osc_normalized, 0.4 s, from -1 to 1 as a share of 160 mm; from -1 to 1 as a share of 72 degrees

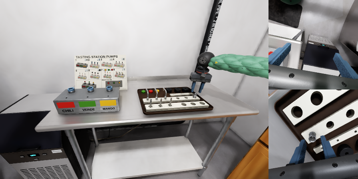R 737 -500 1005, 0 0 -100, 31 95 0, 38. L 485 514 1201, 0 0 -100, 0 100 0, 110. Base. Head -6 27. Camera 149 -10 1343, 88 -9 -46, -10 -99 0

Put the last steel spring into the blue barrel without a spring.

[-0.001, -0.022, -0.009, 0.000, 0.000, 0.000, 0.32, 0.000, 0.000, 0.000, 0.000, 0.000, 0.000, -1.00, 0.000, 0.000, 0.000, 0.000, 0.000]
